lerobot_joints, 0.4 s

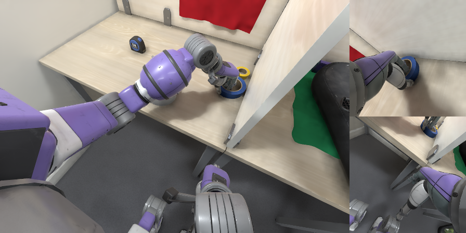R joints 14 3 -47 144 -30 -107 29, 248 -18 -28, -23 0 -97, 97 0 -23, 96, tips 15 -12 123, 21 106 124, 4 106 125, -13 107 122. L joints 70 20 -32 94 41 -71 -5, 599 49 20, 8 -7 -99, -76 64 -10, 12, tips 15 -31 124, 21 -60 126, 4 -56 124, -13 -59 122. Torso joints 320. Camera 175 33 435, 46 25 -85, 48 -88 0
{"right_j1.pos": 13.7, "right_j2.pos": 2.5, "right_j3.pos": -47.2, "right_j4.pos": 143.8, "right_j5.pos": -30.3, "right_j6.pos": -107.1, "right_j7.pos": 29.3, "right_grip.pos": 100, "right_thumb_x.pos": 15.0, "right_thumb_y.pos": -12.0, "right_thumb_z.pos": 123.1, "right_index_x.pos": 21.1, "right_index_y.pos": 105.7, "right_index_z.pos": 124.2, "right_middle_x.pos": 3.9, "right_middle_y.pos": 106.2, "right_middle_z.pos": 125.3, "right_ring_x.pos": -12.5, "right_ring_y.pos": 106.7, "right_ring_z.pos": 121.6, "left_j1.pos": 69.7, "left_j2.pos": 19.8, "left_j3.pos": -32.3, "left_j4.pos": 93.7, "left_j5.pos": 40.7, "left_j6.pos": -70.9, "left_j7.pos": -5.3, "left_grip.pos": 12, "left_thumb_x.pos": 15.1, "left_thumb_y.pos": -31.2, "left_thumb_z.pos": 124.2, "left_index_x.pos": 21.4, "left_index_y.pos": -60.2, "left_index_z.pos": 125.8, "left_middle_x.pos": 4.5, "left_middle_y.pos": -56.0, "left_middle_z.pos": 124.3, "left_ring_x.pos": -12.7, "left_ring_y.pos": -59.3, "left_ring_z.pos": 122.0, "t1.pos": 319.8}

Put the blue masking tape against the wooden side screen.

{"right_j1.pos": 13.7, "right_j2.pos": 2.5, "right_j3.pos": -47.2, "right_j4.pos": 143.8, "right_j5.pos": -30.3, "right_j6.pos": -107.1, "right_j7.pos": 29.3, "right_grip.pos": 100, "right_thumb_x.pos": 14.9, "right_thumb_y.pos": -11.9, "right_thumb_z.pos": 123.1, "right_index_x.pos": 21.1, "right_index_y.pos": 105.6, "right_index_z.pos": 124.3, "right_middle_x.pos": 3.9, "right_middle_y.pos": 106.2, "right_middle_z.pos": 125.3, "right_ring_x.pos": -12.6, "right_ring_y.pos": 106.7, "right_ring_z.pos": 121.6, "left_j1.pos": 69.7, "left_j2.pos": 19.8, "left_j3.pos": -32.3, "left_j4.pos": 93.8, "left_j5.pos": 40.7, "left_j6.pos": -71.0, "left_j7.pos": -5.3, "left_grip.pos": 22, "left_thumb_x.pos": 14.9, "left_thumb_y.pos": -25.5, "left_thumb_z.pos": 124.0, "left_index_x.pos": 20.7, "left_index_y.pos": -66.2, "left_index_z.pos": 125.4, "left_middle_x.pos": 4.3, "left_middle_y.pos": -62.5, "left_middle_z.pos": 124.4, "left_ring_x.pos": -12.8, "left_ring_y.pos": -65.8, "left_ring_z.pos": 122.2, "t1.pos": 319.7}
